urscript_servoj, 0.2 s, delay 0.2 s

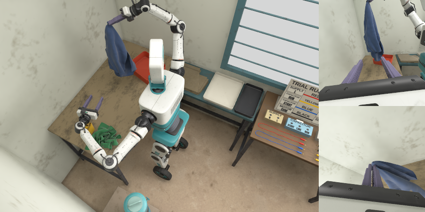R joints -20 140 74 74 124 -70 65, 500 -172 1557, 77 45 -45, -2 -69 -72, 4. L joints 80 86 -72 108 -16 56 -73, 443 212 1226, 26 -95 -17, -96 -27 -1, 70. Torso joints 405. Base. Camera -423 773 2596, 28 -44 -85, -88 -48 -4
servoj([-0.3472, 2.4374, 1.2890, 1.2885, 2.1652, -1.2236, 1.1425]) # right
rq_move(247) # right
servoj([1.3959, 1.4968, -1.2497, 1.8765, -0.2852, 0.9709, -1.2760]) # left
rq_move(115) # left
set_torso([0.405])
set_base([0.000, 0.000, 0.0000])

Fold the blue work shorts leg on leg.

servoj([-0.3401, 2.4374, 1.2992, 1.3187, 2.1157, -1.2410, 0.9204]) # right
rq_move(255) # right
servoj([1.3958, 1.4981, -1.2498, 1.8775, -0.2843, 0.9708, -1.2771]) # left
set_base([0.000, 0.000, 0.0003])
